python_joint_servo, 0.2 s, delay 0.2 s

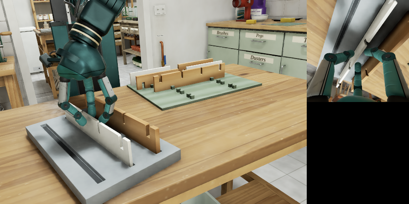R joints -8 9 86 -39 -85 -106, 455 -19 74, -1 0 -100, -40 92 0, 33, tips 0 -19 153, 23 14 153, -24 14 152. Torso joints 813. Base. Camera 976 -11 289, -90 23 -36, 27 96 -6
arm.servo_j([-0.134, 0.158, 1.504, -0.673, -1.476, -1.848])
arm.gripper.move(0.033)
arm.move_thumb(0.000, -0.019, 0.153)
arm.move_index(0.023, 0.014, 0.153)
arm.move_middle(-0.024, 0.014, 0.152)
torso.move(0.813)
base.move(0.000, 0.000, 0.000)

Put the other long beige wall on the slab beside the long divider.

arm.servo_j([-0.158, 0.134, 1.726, -0.667, -1.625, -1.967])
arm.gripper.move(0.040)
arm.move_thumb(0.000, -0.022, 0.151)
arm.move_index(0.027, 0.016, 0.152)
arm.move_middle(-0.028, 0.017, 0.152)
